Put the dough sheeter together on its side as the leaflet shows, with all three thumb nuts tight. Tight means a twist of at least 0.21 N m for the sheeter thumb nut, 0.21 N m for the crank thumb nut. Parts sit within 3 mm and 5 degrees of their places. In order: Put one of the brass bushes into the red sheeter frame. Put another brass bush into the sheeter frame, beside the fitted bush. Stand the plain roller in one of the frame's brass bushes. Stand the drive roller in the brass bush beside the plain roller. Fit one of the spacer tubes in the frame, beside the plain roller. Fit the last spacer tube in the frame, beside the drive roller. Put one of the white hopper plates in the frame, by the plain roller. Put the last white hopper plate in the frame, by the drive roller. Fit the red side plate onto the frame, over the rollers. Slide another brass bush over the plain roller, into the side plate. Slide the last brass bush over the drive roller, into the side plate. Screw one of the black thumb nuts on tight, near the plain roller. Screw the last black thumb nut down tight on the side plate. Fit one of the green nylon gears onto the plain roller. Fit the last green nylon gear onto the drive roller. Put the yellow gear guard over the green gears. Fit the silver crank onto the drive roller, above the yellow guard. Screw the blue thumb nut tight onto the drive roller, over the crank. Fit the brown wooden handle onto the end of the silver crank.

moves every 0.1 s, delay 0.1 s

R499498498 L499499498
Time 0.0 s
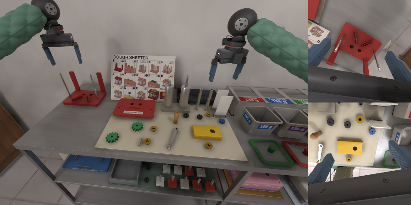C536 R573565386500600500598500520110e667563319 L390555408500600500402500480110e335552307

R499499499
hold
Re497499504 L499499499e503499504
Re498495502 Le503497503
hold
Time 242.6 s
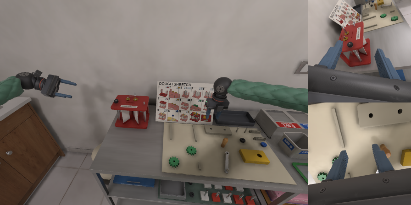C536 R586635396500600500600500503050e675561306 L386592406595531509490555417065e316574276

R562516486500488500500
R562520485500488499500
R560526484500488499500
R557531484500489500500
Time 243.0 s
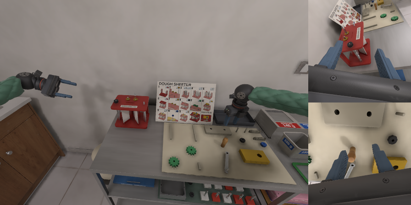C536 R613642391500600499598500521050e683559288 L386592406595531509490555417065e316574276

R547535487500491500500
R537535490501492499500
R524529494501495499500
R514523495
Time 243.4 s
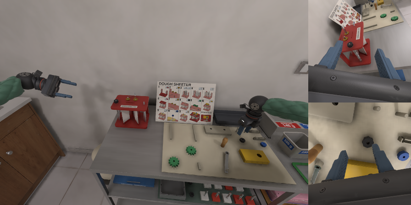C536 R633657386500600499594500535050e685558279 L386592407595531509490555417065e316574276

R505513497500499500500
R501508498
R500502499
R500500498
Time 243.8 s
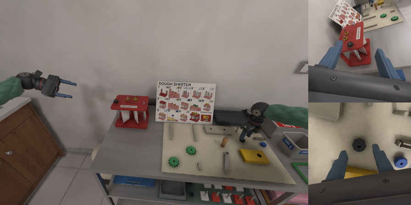C536 R637664385500600499593500537050e686559279 L386592407595531509490555417065e316574276

hold
hold
hold
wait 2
R497498500
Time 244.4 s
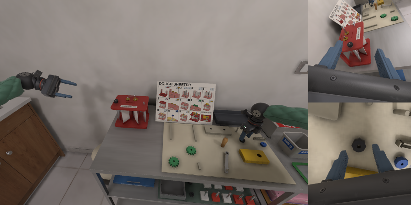C536 R637665385500600500593500537050e686559279 L386592407595531509490555417065e316574276

hold
R497498499
hold
hold
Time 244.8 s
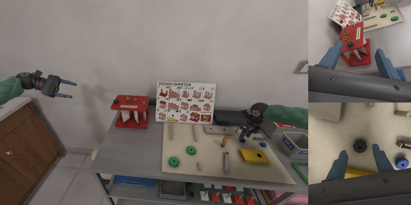C536 R637665385500600500593500537050e685559279 L386592407595531509490555417065e316574276

hold
R500504499
R501512500
R501517500
R501516500
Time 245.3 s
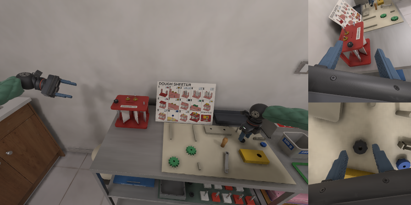C536 R637667386500600500593500537050e685560280 L386592407595531509490555417065e316574276

R500511499
R499504498501500500460
R499499498501500500460
R499498498500500500460
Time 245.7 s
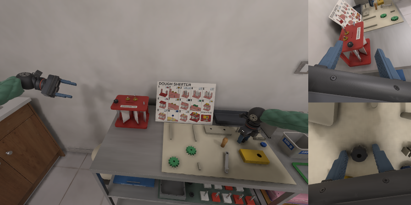C536 R637673385500600500593500537050e684561282 L386592407595531509490555417065e316574276

R499498499
R499498499500500500470
hold
hold
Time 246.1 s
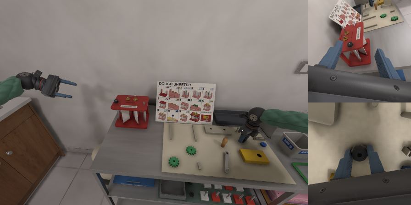C536 R637673386500600500593500537030e685561282 L386592407595531509490555417065e316574276

R500498499
hold
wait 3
R498486499
R494472500500498500500
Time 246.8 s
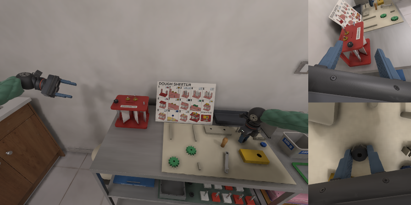C536 R637673386500600500593500537030e685561282 L386592407595531509490555417065e316574276

R483457503500493500500
R471448506500487500500
R459450510500482500500
R451457513500478500500
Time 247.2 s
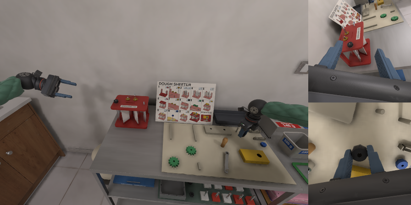C536 R630658387500600500589500546030e685559280 L385592407595531509490555417065e315574276

R443463516500474500500
R439468516500473500500
R438473516500473500500
R438476515500472500500e477509550
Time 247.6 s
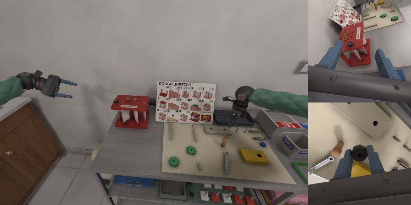C536 R609642394500600500568500574030e681561292 L386592407595531509490555417065e316574276

R437476515500471500500e473505554
R436475515500472500500
R437475514500472500500
R438475514500472500500
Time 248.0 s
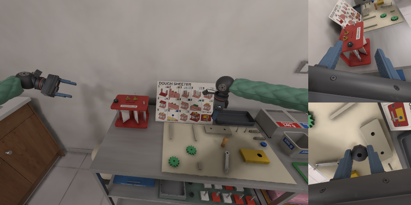C536 R583632400500600500533500594030e672562310 L386591406595531509490555417065e316574276

R438476515500472500500
R437476516500473501500
R436477516500472501500e453499553
R438479517501472500500e453497549
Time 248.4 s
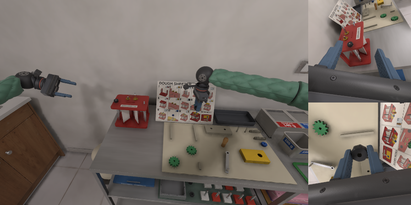C536 R557622407500600500493500600030e658564330 L386591406595531509490555417065e316574275

R438479516501472500500e449496548
R438480515501472500500
R438481515500472500500
R438482515500471501500
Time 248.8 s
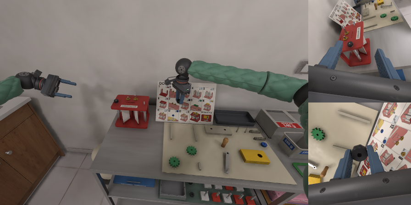C536 R531615413500600500454500589030e640562348 L386592406595530509490555417065e316574275

R437486515500470501500e439498538
R439490514501471500500e441498533
R437497515501471500500e436499532
R441506515501473501500
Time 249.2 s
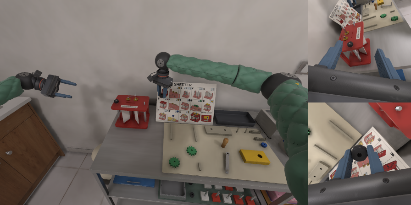C536 R505610420500600499421501561030e618561362 L386592406595530509490555417065e316574275

R451513513501478501500
R466518510501484501500
R480521506501489500500
R489520503500493500500
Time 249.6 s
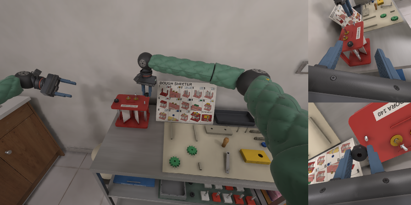C536 R484614426500600500406500533030e599562370 L387591406595530509490555417065e317573274

R496514501
R498509499500499501500
R500505498
R501502498
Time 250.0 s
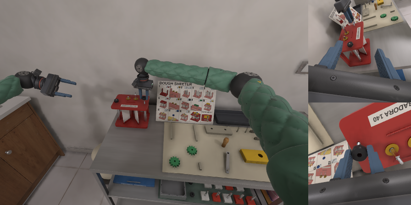C536 R480621427500600500404500526030e595565371 L387591405595530509490555417065e317573274

R501500499
hold
hold
hold
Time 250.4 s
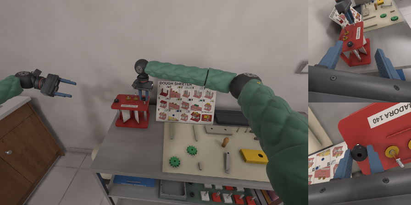C536 R480622427500600500404500526030e595566371 L387591406595530509490555417065e317573274

hold
R502498499
R503498499
R504498499
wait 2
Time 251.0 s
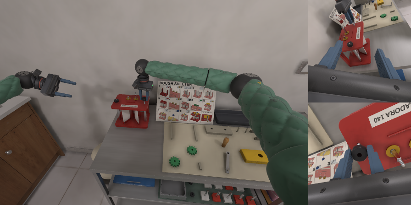C536 R481622427500600500404500526030e596566371 L387591406595530509490555417065e317573274

hold
R501499498
R501500498
R501501498501500500500
R501502498
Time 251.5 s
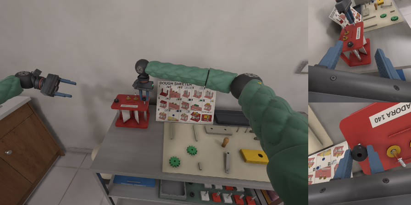C536 R481622426500600500404500526030e596566370 L387591406595530509490555417065e317573274

R502503499
R502504499
R501504499
R501504499
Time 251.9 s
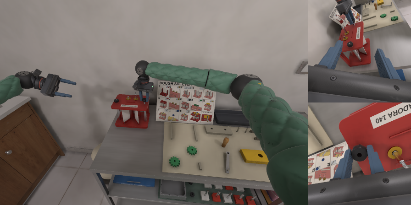C536 R481624426500600500404500526030e596567370 L387591406595530509490555417065e317573274

R501506498
R501505498
R501504498
R501504498
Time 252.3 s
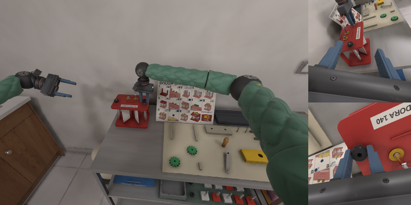C536 R481626426500600501404500526030e596568370 L387591406595530509490555417065e317573274

R501504498
R501498499500500500500
hold
hold
hold
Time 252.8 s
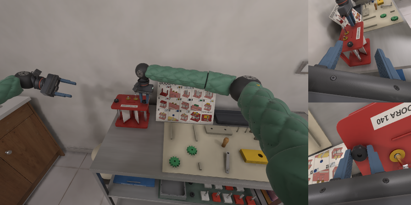C536 R481627427500600501404500526030e596569370 L387591406595530509490555417065e317573274

hold
R501499498500508500500
R501500498500518500500
R501500499500533501500
R501500499500546501500e491507502
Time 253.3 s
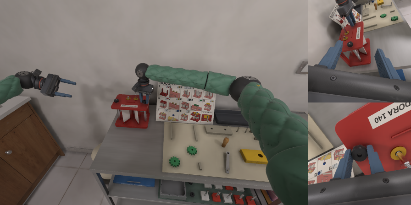C536 R481627427500600501407500537030e596569370 L387591406595530509490555417065e317573274

R501500499500554501500
R501500499500555501500
R501500499500555501500e492509501
R501500499500555501500
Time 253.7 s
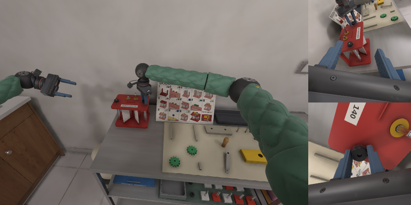C536 R481627427500600501454499589030e595571370 L387591406595530509490555417065e317573275

R501500499500556501500
R501500499501554501500e493508501
R501500500501555501500
R501500500501555501500
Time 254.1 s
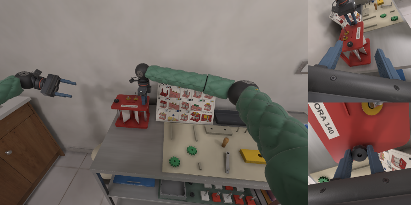C536 R481627427501600501530499595030e595574370 L387591406595530509490555417065e317574275

R501500500501555501500
R501500500501555501500e492508501
R501500500501555501500
R502500500501555501500
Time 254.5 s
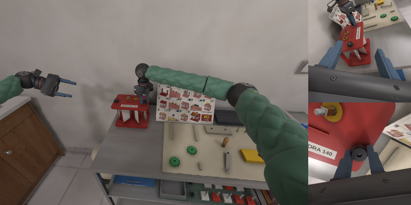C536 R481627427501600500589499546030e595576370 L387591406595530509490555417065e317573275

R502500500501555501500e493511500
R502499500500555501500
R502499500500554501500
R502499500501554501500e492511500
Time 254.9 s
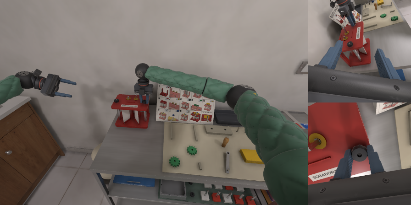C536 R481627427501600500595500469030e595579369 L387591406595530509490555417065e317574275

R502499500501555501500
R502499499501556501500e493509500
R502499499501555501500
R502499499501548501515
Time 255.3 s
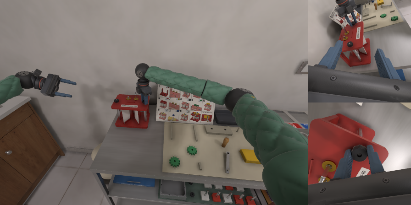C536 R481627427500600500546500411030e594583369 L387591406595530509490555417065e317573275

R502499499501511501511
R502499499501470501500e496496502
R502499499501449500500
R502498499501445500500
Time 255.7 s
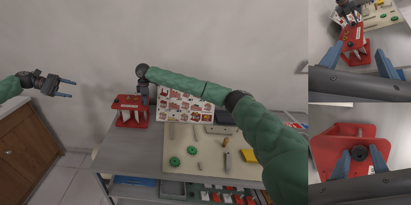C536 R481628426500600500528500404041e594584368 L387591406595530509490555417065e317573274

R501499499500444500500e494494503
R501499500500445500500
R501499500500445499500
R501498499500446499500e491493504
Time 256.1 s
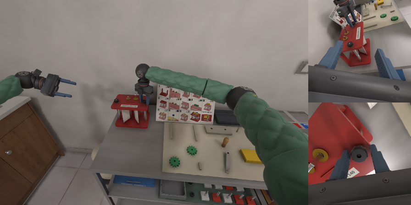C536 R481628427500600501589501454041e595581369 L387591406595530509490555417065e317573275

R501498499500445500500
R501498499500444500500
R501499499500445500500e493495503
R501498499500444500500
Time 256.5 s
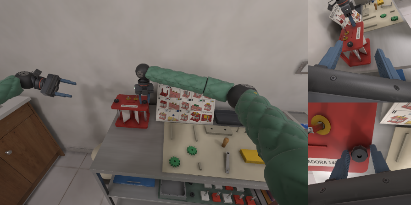C536 R481628427500600501596500529041e595578369 L387591406595530509490555417065e317573274

R502498499501444499500
R501499499501445499500e492496503
R501499499500446500500
R501498499500445500500
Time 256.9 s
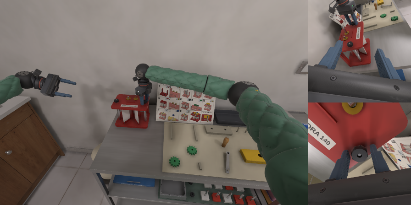C536 R481628426500600501546499589041e595574370 L387591406595530509490555417065e317573274

R502498499500445500500e492496503
R502498499500445499500
R502498499500446499500
R501499498500445500500e491499503
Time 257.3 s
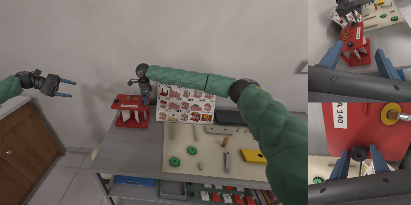C536 R481628427500600501469499595041e596572370 L387591406595530509490555417065e317573274

R501498499501445500500
R501498499501446500500
R501499499500444500500e491498503
R501498499500445500500
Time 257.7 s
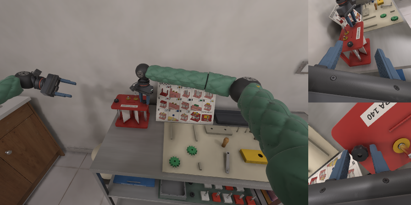C536 R481628426500600501411499545041e596570370 L387591406595530509490555417065e317573274

R501497499500444500500
R501499499501445499500e491498503
R501499499501446499500
R501498499500449500500
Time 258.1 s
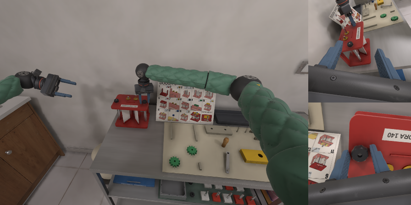C536 R481628427500600501406500467041e596568370 L387591406595530509490555417065e317573274

R501498499500466500500
hold
R501499499500498500500
R501498499500500500475
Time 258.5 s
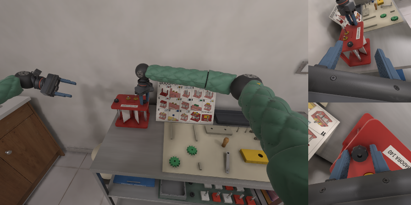C536 R481628427500600501432501427041e596567370 L387591406595530509490555417065e317573274

hold
hold
hold
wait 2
R502498499500522501500e493501502
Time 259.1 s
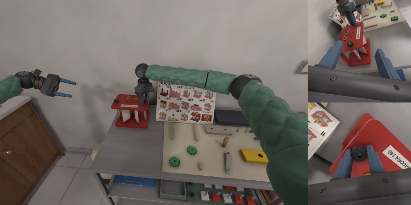C536 R481627427500600501432501426029e596567370 L387591406595530509490555417065e317573274

R502498499500544501500
R502498500500555501500
R502498500500555501500e491508502
R502498500500554501500
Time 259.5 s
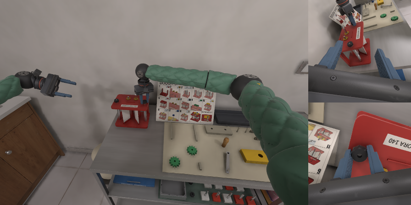C536 R481628427500600501405500468029e596568370 L387591406595530509490555417065e317573274

R502498500500556501500
R502498500500555501500e491507502
R502498500500555501500
R502498500500555501500
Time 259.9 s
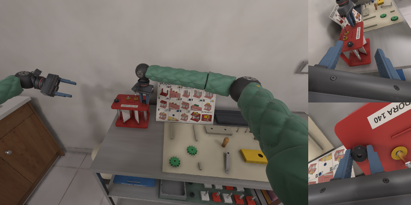C536 R481628427500600501411500545029e596570370 L387591406595530509490555417065e317573275

R502498499500555501500e491507502
R501498499500556501500
R501498499500555501500
R501498499500555501500e492509501
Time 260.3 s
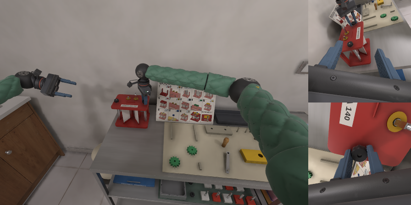C536 R481628426500600501469499595029e596571370 L387591406595530509490555417065e317573274

R501498499500555501500
R501498499501554501500
R501498499500555501500e490508502
R501498499500555501500
